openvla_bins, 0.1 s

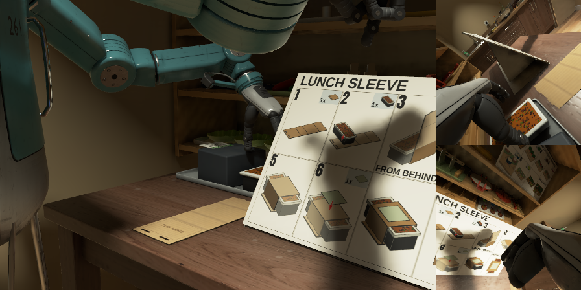R 192 -139 634, 1 98 19, 98 -5 21, 0, tips 21 44 80, 17 47 124, 6 44 74. L 103 7 1069, 1 98 19, -70 -13 71, 83, tips 15 2 125, 21 -96 125, 4 -96 125. Base. Camera 310, -1 -98 -19

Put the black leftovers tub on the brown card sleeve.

128 128 128 128 128 128 0 128 128 128 128 128 128 128 128 128 129 137 130 128 128 128 220 128 128 128 128 128 128 128 128 128 128 128 128
